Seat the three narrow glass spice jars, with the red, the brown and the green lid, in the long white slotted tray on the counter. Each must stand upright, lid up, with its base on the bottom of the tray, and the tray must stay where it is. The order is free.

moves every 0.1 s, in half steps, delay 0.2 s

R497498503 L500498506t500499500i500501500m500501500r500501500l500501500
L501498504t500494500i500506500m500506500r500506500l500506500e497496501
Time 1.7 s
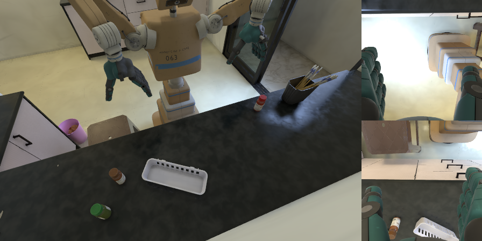C553 R435635399500600500594499534157t500404681i543593684m514593684r486593684l457593684e386539459 L590635466500600500406500466156t500597680i543407683m514407683r486407683l457407683e624576542

L499498502499502502500t500488500i500512500m500512500r500512500l500512500e492486504
L498498499499504502500t500488500i500512500m500512500r500512500l500512500e490482503
L498496499497504501500t500489500i500511500m500511500r500511500l500511500e492488504
Lt500490499i500511500m500511500r500511500l500511500e497494501
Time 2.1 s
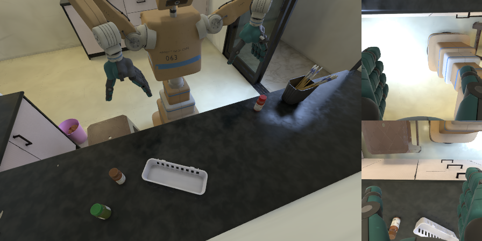C553 R435635399500600500594500534157t500404681i543593684m514593684r486593684l457593684e386538459 L590636466499600499405499468145t500588681i543417684m514417684r486417684l457417684e622574542

Lt500490500i500511500m500511500r500511500l500511500
L501498504t500490500i500511500m500511500r500511500l500511500
Lt500490500i500511500m500511500r500511500l500511500
Lt500490500i500511500m500511500r500511500l500511500
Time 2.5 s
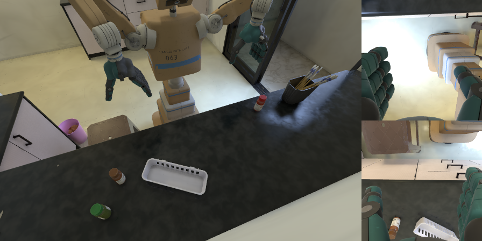C553 R435635399500600500594500534157t500404681i543593684m514593684r486593684l457593684e386538459 L590635465498600499405498469122t500577681i543429684m514429684r486429684l457429684e622573543

Lt500490500i500511500m500511500r500511500l500511500
Lt500490500i500511500m500511500r500511500l500511500
L499498504499502502500t500490500i500511500m500511500r500511500l500511500
L500498500499504504500t500490500i500511500m500511500r500511500l500511500
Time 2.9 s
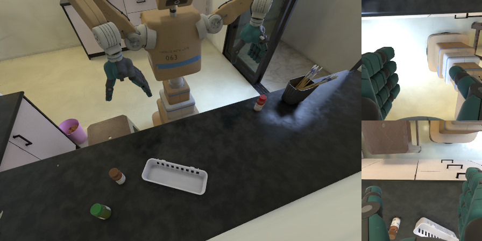C553 R435635399500600500594500534157t500404681i543593684m514593684r486593684l457593684e386538459 L590635465498600499405498469099t500567681i543442684m514442684r486442684l457442684e622573543

L501498492496510505500t500490500i500505500m500505500r500505500l500505500e503508497
L502500482493516508500t500490500i500505500m500505500r500505500l500505500e506512496
L503500472490522511500t500496500i500500499m500500499r500500499l500500499e511520493
L504500463487526514500t500494499i500505499m500505499r500505499l500505499e516528491
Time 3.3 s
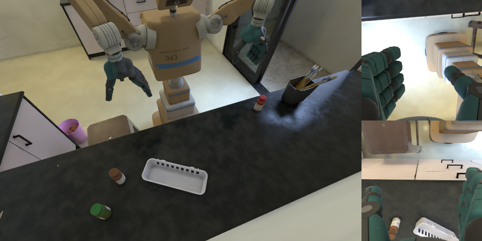C553 R435635399500600500594500534157t500404681i543593684m514593684r486593684l457593684e386539459 L590636462494600496403493476081t500557681i543451684m514451684r486451684l457451684e623575542

L507502456481530517500t500499500i500502500m500502500r500502500l500502500e518536489
L511502451478534516500t500496499e519542488
L514504448473536516500i500501500m500501500r500501500l500501500e518546489
L519504445469536515500t500487498i500505499m500505499r500505499l500505499e517550487
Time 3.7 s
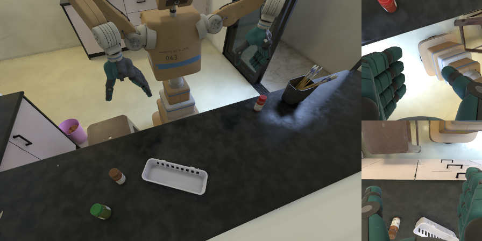C553 R435635399500600500594499534157t500404681i543593684m514593684r486593684l457593684e386539459 L591637452480597486402480501074t500554681i543454683m514454683r486454683l457454683e627582540

L526506443468534512500t500498500i500501500m500501500r500501500l500501500
L532510445465532509500t500495500i500502500m500502500r500502500l500502500
L535512447464530507500t500502501i500498501m500498501r500498501l500498501
L538514452463528504500
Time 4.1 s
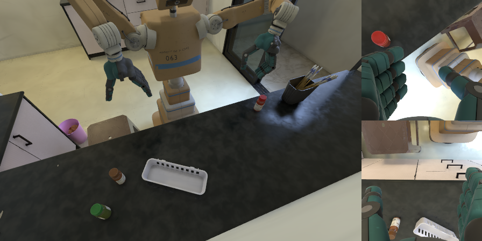C553 R435635399500600500594499534157t500404681i543593684m514593684r486593684l457593684e386539459 L597639438464589472409474533066t500548680i543456683m514456683r486456683l457456683e630594538

L541518455463524502500i500498500m500498500r500498500l500498500
L543520462466518499500
L541522468470516496500
L536520474472512495500
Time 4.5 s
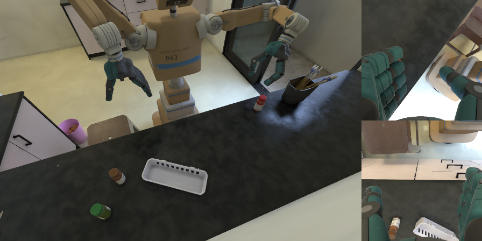C553 R435635399500600500594499534157t500404681i543593684m514593684r486593684l457593684e386539459 L606643427455579457418483556069t500549680i543454684m514454684r486454684l457454684e632605537

L532518479477510494500
L525514488483506494500
L517512493487504495500
L510504497
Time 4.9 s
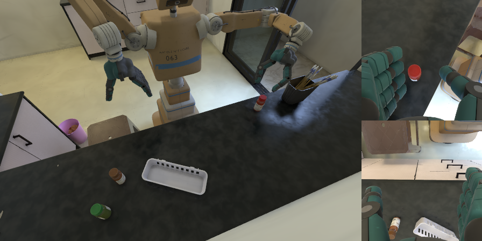C553 R435635399500600500594500534157t500404681i543593684m514593684r486593684l457593684e386539459 L614648422453572448423497564070t500549681i543454683m514454683r486454683l457454683e632612537

hold
hold
L497496503498500499500
hold
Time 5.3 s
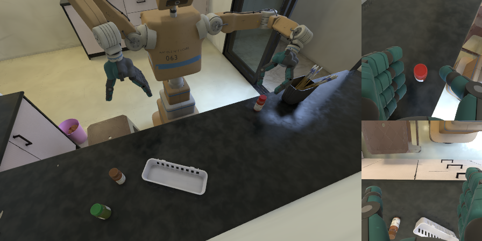C553 R435635399500600500594500534157t500404681i543593684m514593684r486593684l457593684e386539459 L616649421454571447424499565070t500549681i543454683m514454683r486454683l457454683e632613537

L496498505t500498500i500502500m500502500r500502500l500502500
L495506502t500497499i500501500m500501500r500501500l500501500
L493516496t500499500
L491532490
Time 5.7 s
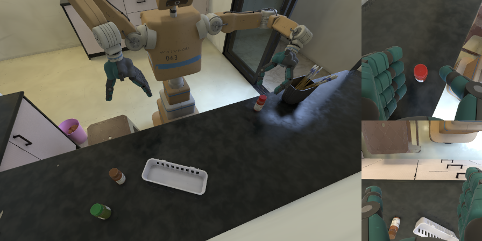C553 R435635399500600500594500534157t500404681i543593684m514593684r486593684l457593684e386539459 L616650421454570446424500565068t500549680i543454683m514454683r486454683l457454683e632614537

L489544488501500498500t500492499i500504500m500504500r500504500l500504500
L489548490t500499500i500501500m500501500r500501500l500501500
L488544492t500494500i500506500m500506500r500506500l500506500
L489534494t500491500i500510500m500510500r500510500l500510500
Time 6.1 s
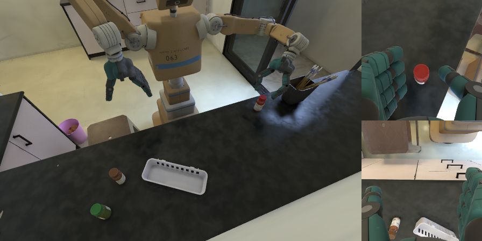C553 R435635399500600500594500534157t500404681i543593684m514593684r486593684l457593684e386539459 L614660418454571447424500565063t500545680i543456683m514456683r486456683l457456683e632627534

R495498502 L492524497t500488500i500512500m500512500r500512500l500512500
L496510501t500488500i500512500m500512500r500512500l500512500
L497502503t500488500i500512500m500512500r500512500l500512500
Lt500489500i500511500m500511500r500511500l500511500
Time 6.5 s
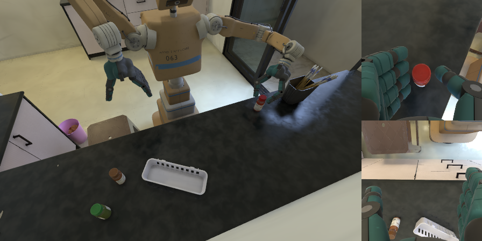C553 R435635399500600500594500534157t500404681i543593684m514593684r486593684l457593684e386539459 L613666416454571447424500565044t500537680i543467684m514467684r486467684l457467684e630634532

Lt500493498i500503499m500503499r500503499l500503499
Lt500485495i500504498m500504498r500504498l500504498
Lt500475489i500508496m500508496r500508496l500508496
Lt500475490i500510497m500510497r500510497l500510497
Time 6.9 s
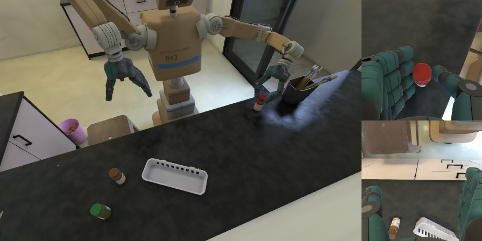C553 R435635399500600500594500534157t500404681i543593684m514593684r486593684l457593684e386539459 L613666416454571447424500565032t500531680i543473683m514473683r486473683l457473683e630634533

Lt500475490i500512496m500513496r500513496l500512496
Lt500477491
hold
Li500512497l500512497
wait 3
L497494503
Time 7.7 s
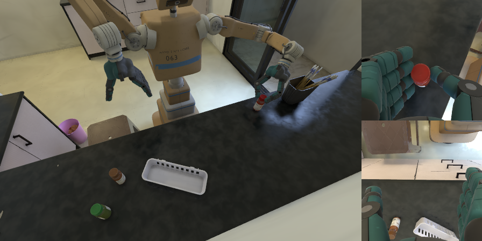C553 R435635399500600500594500534157t500404681i543593684m514593684r486593684l457593684e386539459 L613666416454571447424500565029t500528678i543473683m514473683r486473683l457473683e630634533

L496490505
hold
hold
hold
L497484501
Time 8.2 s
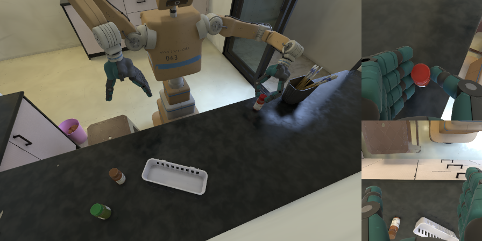C553 R435635399500600500594500534157t500404681i543593684m514593684r486593684l457593684e386539459 L612665417454571447424500565029t500528678i543473683m514473683r486473683l457473683e631633533

L497468501
L496448501
L489432496
L471426475
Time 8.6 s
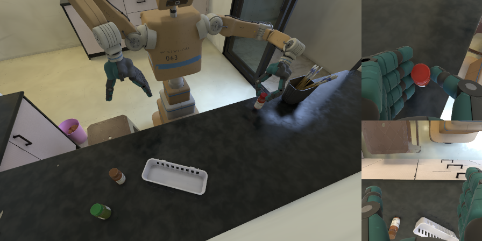C553 R435635399500600500594500534157t500404681i543593684m514593684r486593684l457593684e386539459 L612660416454571446424500565029t500528678i543473683m514473683r486473683l457473683e632629533

L450436453500498500500
L437458436
L430478427498498499500
L424490425498496499500
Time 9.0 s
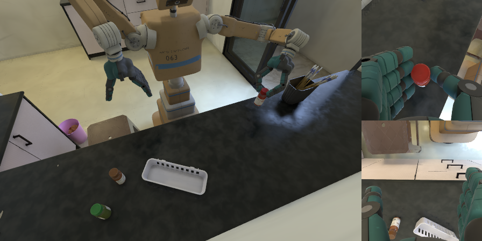C553 R435635399500600500594500534157t500404681i543593684m514593684r486593684l457593684e386539459 L603647407455571446423500564029t500528678i543473683m514473683r486473683l457473683e631635518

L424492427498496499500
L425492428498496499500
L425494428498496499500
L425496428498494499500
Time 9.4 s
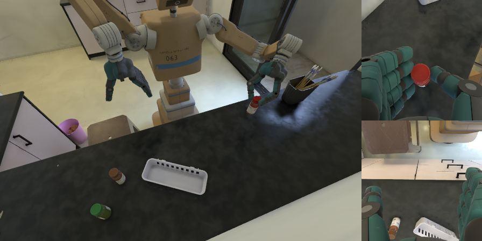C553 R435635399500600500594500534157t500404681i543593684m514593684r486593684l457593684e386539459 L587646390456571445422500562029t500528678i543473683m514473683r486473683l457473683e620651491

L427496428
L428494427497496501500
L430494427498494499500
L429496429498494499500
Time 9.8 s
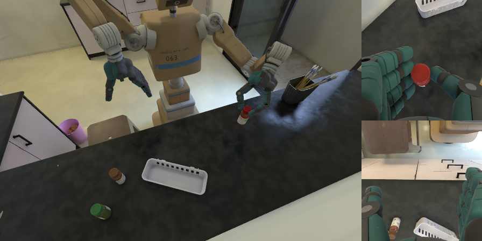C553 R435635399500600500594500534157t500404681i543593684m514593684r486593684l457593684e386539460 L571646373458571444420500560029t500528678i543473683m514473683r486473683l457473683e602658468

L429496429498496499500
L430496427498496499500
L432494428498494499500
L431496430498494499500t500477493m500513496r500514496
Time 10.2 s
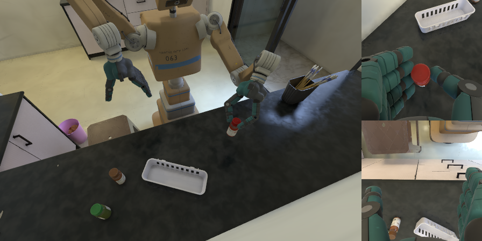C553 R434635399500600500594500534157t500404681i543593684m514593684r486593684l457593684e386539460 L555646356460571443418500557029t500528678i543473683m514473683r486473683l457473683e582658452

L432496428497494501500
L434496429497494501500
L432496428498494499500
L434494429
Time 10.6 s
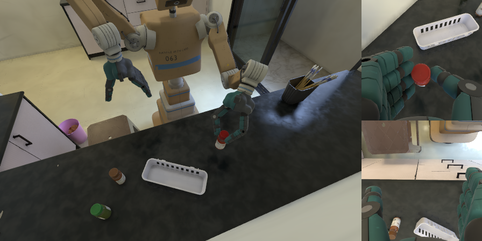C553 R434635399500600500594500534157t500404681i543593684m514593684r486593684l457593684e386539460 L538646340461571441416499555029t500529679i543474683m514474683r486474683l457474683e565652442

L434494427496496501500
L434498427496494501500
L436500429
L443502438497496501500
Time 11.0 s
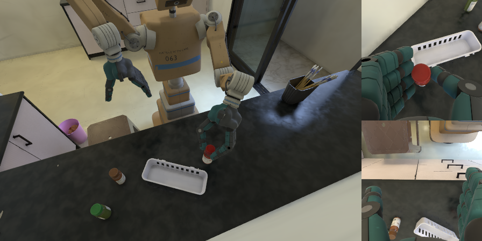C553 R434635399500600500594500534157t500404681i543593684m514593684r486593684l457593684e386539460 L522646323463572441415500552029t500529679i543474683m514474683r486474683l457474683e553641434

L454506448
L474508466
L489508483
L499504496
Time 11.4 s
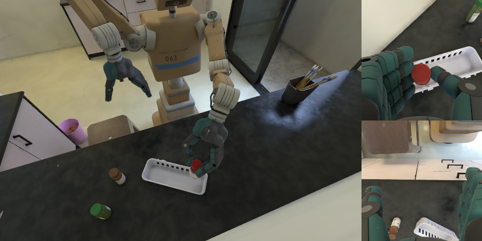C553 R434635399500600500594500534157t500404681i543593684m514593684r486593684l457593684e386538460 L511648311464572441414500552029t500529679i543474683m514474683r486474683l457474683e545626429

hold
hold
hold
hold
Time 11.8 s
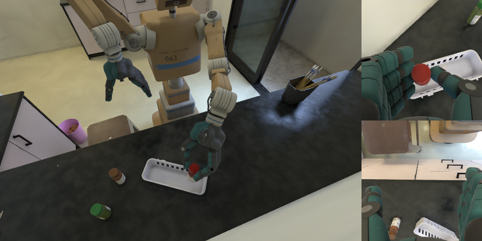C553 R434635399500600500594499534157t500404681i543593684m514593684r486593684l457593684e386539460 L510649309464571440414500551029t500529679i543474683m514474683r486474683l457474683e544626429

hold
L504496506
L508496509
hold
hold
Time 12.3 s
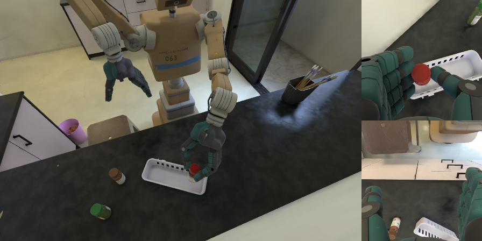C553 R434635399500600500594499534157t500404681i543593684m514593684r486593684l457593684e386539460 L511649309464571439414500551029t500529679i543474683m514474683r486474683l457474683e545626429

hold
L499508504
L497524503
L497538503
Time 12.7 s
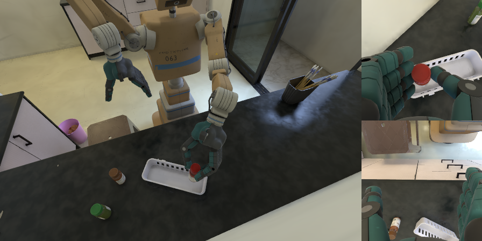C553 R434635399500600500594499534157t500404681i543593684m514593684r486593684l457593684e386539460 L511650309464571439414500551029t500529679i543474683m514474683r486474683l457474683e545627429

L497544503
L498544506
L499540508
L502526507
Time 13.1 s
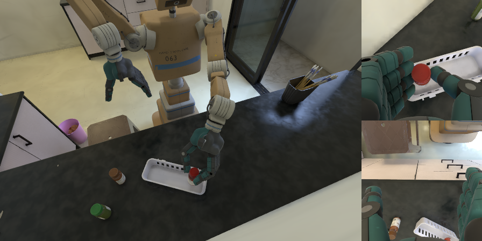C553 R434635399500600500594499534157t500404681i543593684m514593684r486593684l457593684e386539460 L510661309464571440414500551029t500529679i543474683m514474683r486474683l457474683e543631430

L502514507
L502502507498500499500
hold
hold
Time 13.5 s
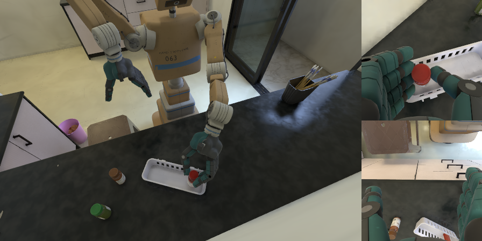C553 R434635399500600500594499534157t500404681i543593684m514593684r486593684l457593684e386539460 L510665309464571439414500551029t500529679i543474683m514474683r486474683l457474683e543633431

L500496506
hold
hold
hold
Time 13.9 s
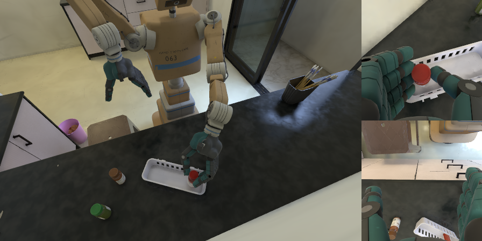C553 R434635399500600500594499534157t500404681i543593684m514593684r486593684l457593684e386539460 L510665309464571439414501551029t500529679i543474683m514474683r486474683l457474683e543633431

hold
L499494508
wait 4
L502498507
L502502507
